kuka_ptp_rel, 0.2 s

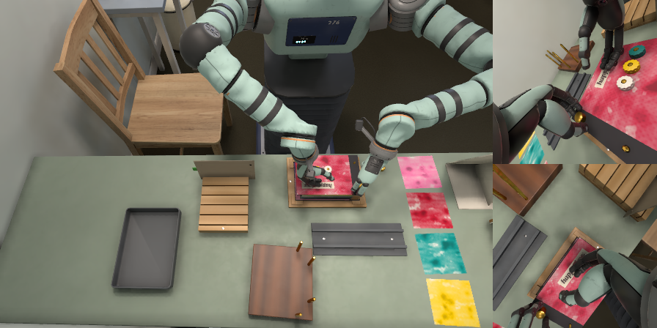R joints 126 44 -117 97 135 -46 173, 548 1 92, 17 80 -57, -12 -56 -82, 35, tips 12 15 104, 20 63 105, 5 63 105. L joints 92 61 -78 113 77 -69 77, 551 100 74, -1 1 -100, -91 42 1, 21, tips 12 -22 105, 21 -56 105, 5 -55 105. Torso joints 152. Base. Camera 892 -163 883, -45 -6 -89, -2 100 -5

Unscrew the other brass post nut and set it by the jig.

R: GRIP(40.3)
L: PTP_REL {A1 -2.10, A2 1.30, A3 2.30, A4 -6.32, A5 17.04, A6 11.30, A7 -41.82}
L: GRIP(25.5)
